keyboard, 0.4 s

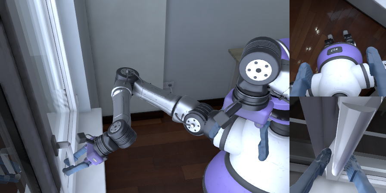R -250 731 592, -84 52 -17, -14 11 98, 26. L 205 467 443, 0 100 0, -81 0 59, 100. Camera 1950, 0 61 80, 100 1 0

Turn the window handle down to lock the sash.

R> d44 r7 w9 l3 z34
